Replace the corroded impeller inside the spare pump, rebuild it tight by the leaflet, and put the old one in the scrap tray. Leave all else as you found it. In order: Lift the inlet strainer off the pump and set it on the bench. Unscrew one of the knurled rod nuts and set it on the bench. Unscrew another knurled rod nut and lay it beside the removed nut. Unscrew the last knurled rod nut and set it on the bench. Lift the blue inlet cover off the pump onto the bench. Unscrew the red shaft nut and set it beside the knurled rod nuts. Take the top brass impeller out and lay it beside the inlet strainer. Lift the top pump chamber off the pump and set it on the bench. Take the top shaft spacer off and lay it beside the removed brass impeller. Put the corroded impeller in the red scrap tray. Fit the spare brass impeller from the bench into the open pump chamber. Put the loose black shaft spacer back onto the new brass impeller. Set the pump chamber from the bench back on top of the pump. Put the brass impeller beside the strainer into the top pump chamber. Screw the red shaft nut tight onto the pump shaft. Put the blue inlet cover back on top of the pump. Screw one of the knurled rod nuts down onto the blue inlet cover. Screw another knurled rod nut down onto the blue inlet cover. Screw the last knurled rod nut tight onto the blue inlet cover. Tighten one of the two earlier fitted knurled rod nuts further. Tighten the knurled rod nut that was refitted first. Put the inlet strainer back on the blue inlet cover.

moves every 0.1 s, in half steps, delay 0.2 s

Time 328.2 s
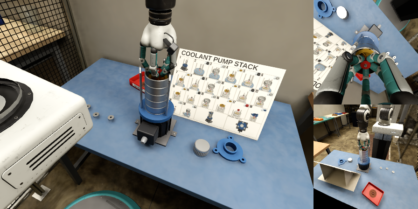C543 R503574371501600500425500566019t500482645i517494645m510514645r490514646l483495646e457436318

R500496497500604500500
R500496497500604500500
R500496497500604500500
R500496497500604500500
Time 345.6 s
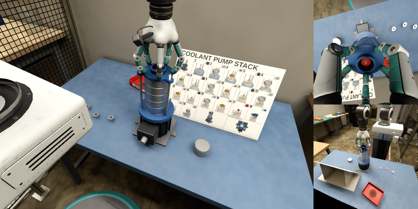C543 R503570371500600500496500600077t500452646i546485646m529540646r475535646l454485646e456435316

Ri497501500m498498500r499501500l503501500
Ri499500500
Rm499498500
Ri501500500r499501500
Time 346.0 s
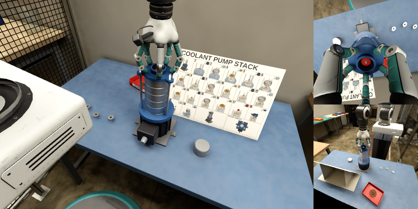C543 R503570371500600500496500600072t500456647i541487646m526536647r474536647l459486647e456435316

hold
R500498497
R500488497
R497474500t500502500i498500500m498498500r501499500l502501500
R486456504t500505500i495501500m497496500r503496500l505502500
R467448508t500508500i492502500m495494500r505493500l508503500
R437466517t500510500i490503500m494492500r507491500l510503500
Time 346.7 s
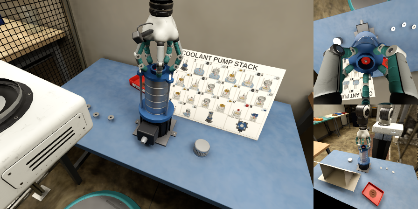C543 R503568371500600500497500600072t500456647i542487646m525534647r473537647l459487647e454435315

R414490529t500511500i489504500m493491500r507490500l511503500
R403502533t500505500i491503500m497496500r507491500l505502500
R403502533t500505500i495502500m497496500r503496500l505502500
R402502531t500502500i499500500m499499500l501500500
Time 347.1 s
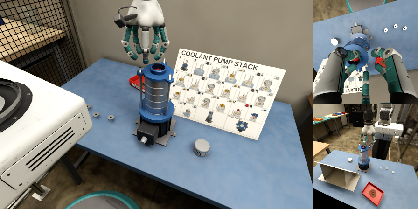C543 R491561375500600500497500600050t500467647i531490647m519526647r480528647l469490647e447432310

R402502531t500505498i495502497m496494497r503495497l507502497
R403502533t500501500i499500500m499499500r501498500l502500500
R403502533t500503499i496501498m497496498r503496498l505502498
R403504533t500508497i489504495m493491495r507491495l510504495
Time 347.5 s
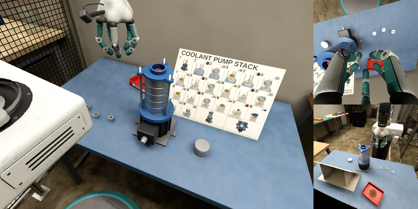C543 R469561383501600500497500600040t500472646i526491646m516522646r483523646l474491646e442432311

R404506531t500500501i501500501m501501501r500500501l499500501
R406514532t500501500i498501500m499498500r501498500l502501500
R407526531t500496502i506498503m504505503r496505503l493498503
R416544527i504499502
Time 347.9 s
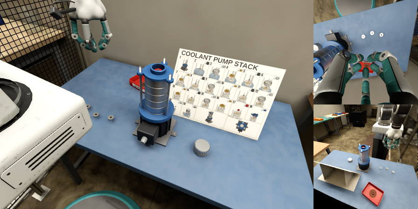C543 R448562390501600500497500600025t500478644i519494643m511516643r488516643l481494643e438432314

R425558525
R439574521l498499501
R453588515
R471598509
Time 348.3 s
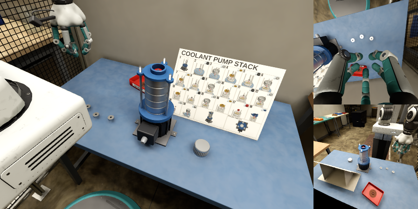C543 R429571397501600500497500600035t500474646i525492646m515520646r485521646l475492646e434436325

R485600505
R494602500
R500604497
R503602497
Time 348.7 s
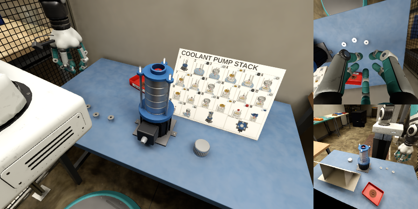C543 R421592399500600499496501600036t500474646i525492647m515521646r485521646l475492647e429445343

R503600497
R503594497
R501584496
R500558497
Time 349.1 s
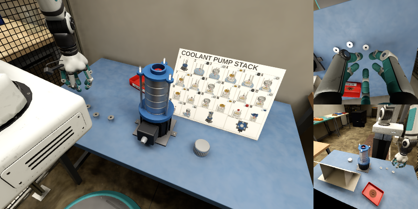C543 R421612400500600500496500600036t500474646i525492647m515521646r485521646l475492647e427459359

R500534497
R501514498
hold
hold
